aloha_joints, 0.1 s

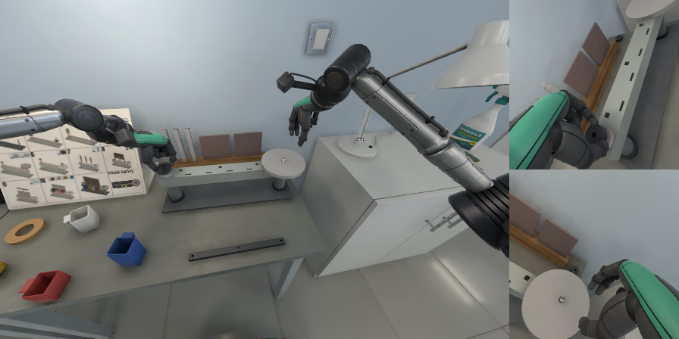R joints 79 47 -48 104 52 -91 43, 594 -206 243, 0 0 -100, 100 -2 0, 42, tips 15 18 124, 24 76 125, 6 76 125, -10 40 66, -21 39 60. L joints 119 55 -113 95 101 -44 -3, 599 194 158, 0 0 -100, -78 63 0, 14, tips 18 -28 124, 17 -68 125, 6 -45 63, -10 -43 56, -22 -42 51. Torso joints 185. Base. Head -8 30. Camera 176 -14 497, 74 -12 -66, -14 -99 3
[2.069, 0.958, -1.969, 1.653, 1.758, -0.765, -0.048, 0.15, 0.018, -0.028, 0.124, 0.017, -0.068, 0.125, 0.006, -0.045, 0.063, -0.010, -0.043, 0.056, -0.022, -0.042, 0.051, 1.370, 0.816, -0.832, 1.812, 0.911, -1.594, 0.744, 0.44, 0.015, 0.018, 0.124, 0.024, 0.076, 0.125, 0.006, 0.076, 0.125, -0.010, 0.040, 0.066, -0.021, 0.039, 0.060, 0.185, 0.000, 0.000, 0.000, -0.139, 0.524]

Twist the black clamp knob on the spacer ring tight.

[2.070, 0.958, -1.971, 1.654, 1.750, -0.764, -0.035, 0.00, 0.007, -0.054, 0.114, 0.019, -0.044, 0.116, 0.006, -0.045, 0.063, -0.010, -0.044, 0.055, -0.021, -0.042, 0.051, 1.372, 0.813, -0.833, 1.808, 0.909, -1.594, 0.744, 0.44, 0.015, 0.018, 0.124, 0.024, 0.076, 0.125, 0.007, 0.076, 0.125, -0.010, 0.040, 0.066, -0.021, 0.039, 0.060, 0.185, 0.000, 0.000, 0.000, -0.138, 0.524]
